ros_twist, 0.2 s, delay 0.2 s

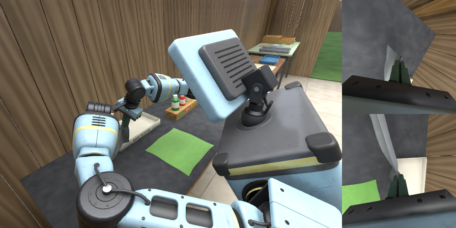R 678 -70 183, 41 3 -91, 91 -6 41, 2. L 683 143 186, 43 2 -90, 90 -5 43, 3. Base. Camera 192 488 646, 34 -79 -51, -92 -38 -3

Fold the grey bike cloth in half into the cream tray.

right_twist: {linear: {x: 0.189, y: -0.093, z: 0.031}, angular: {x: -0.01, y: -0.49, z: 0.27}}
right_gripper: {position: 0.000}
left_twist: {linear: {x: 0.135, y: -0.095, z: 0.020}, angular: {x: -0.01, y: -0.43, z: 0.24}}
left_gripper: {position: 0.004}
cmd_vel: {linear: {x: 0.000, y: 0.000}, angular: {z: 0.00}}
